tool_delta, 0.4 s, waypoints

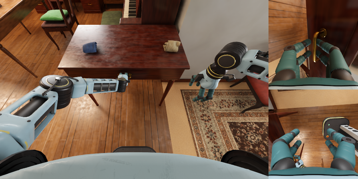R 303 464 276, 0 100 0, -5 0 -100, 70, tips 18 -43 131, 19 43 131, -19 44 131, -19 -43 131. L -76 661 506, 0 68 73, 0 -73 68, 8, tips 19 11 132, 19 -13 131, -19 -13 131, -19 12 132. Base. Head 0 58. Camera 705, 0 85 53, 100 0 0

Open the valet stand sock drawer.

R500500500500500500499t500500500i500500500m500500500r500500500 L500447445510500500493t500498499i500508500m500508500r500498499 B500500500
